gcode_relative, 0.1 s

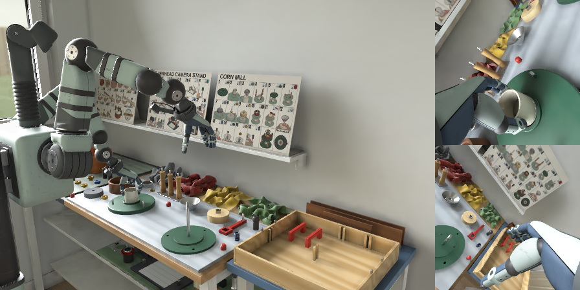R 368 -424 372, 0 0 -100, 100 0 0, 81, tips 13 -10 103, 18 89 104, 3 89 105, -11 90 102. L 447 72 72, 0 0 -100, -91 41 0, 51, tips 12 -7 104, 20 -70 105, 5 -71 105, -8 -36 47. Base. Camera -375 -1211 657, 70 66 -25, 68 -73 -1

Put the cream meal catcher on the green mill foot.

T2 G91 G1 X0.1 Y0.2 Z-0.4 A0.0 B0.0 C0.0 S36.1
